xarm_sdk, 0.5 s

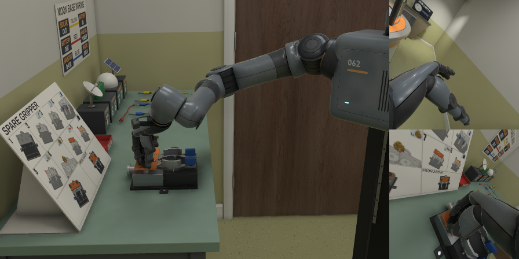R 589 -408 900, 2 -1 -100, -12 -99 1, 17, tips 17 28 123, 25 61 125, 6 63 125, -14 42 57. L 445 284 1121, 71 -68 -21, -69 -73 3, 96, tips 17 13 122, 29 -106 123, 6 -107 125, -18 -107 121. Camera 1202 532 1396, -61 -72 -34, -76 65 -2
right.set_servo_cartesian([589.0, -407.6, 899.7, 179.6, -1.0, -7.1])
right.set_gripper_position(155)
right.move_thumb(16.6, 27.9, 123.2)
right.move_index(24.8, 61.1, 124.8)
right.move_middle(5.6, 62.6, 124.7)
right.move_ring(-13.5, 42.4, 56.5)
left.set_servo_cartesian([444.7, 283.6, 1121.5, 172.0, -77.9, -35.6])
left.set_gripper_position(850)
left.move_thumb(16.9, 12.6, 122.0)
left.move_index(29.1, -106.0, 123.5)
left.move_middle(5.6, -106.9, 124.6)
left.move_ring(-18.0, -107.0, 121.0)

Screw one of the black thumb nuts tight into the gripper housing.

right.set_servo_cartesian([587.9, -405.3, 900.2, 179.9, -0.5, -34.7])
right.set_gripper_position(23)
right.move_thumb(20.6, 53.6, 114.3)
right.move_index(23.7, 45.3, 118.9)
right.move_middle(5.6, 45.9, 116.8)
right.move_ring(-13.3, 41.7, 57.1)
left.set_servo_cartesian([445.0, 285.5, 1120.7, 171.5, -77.9, -35.2])
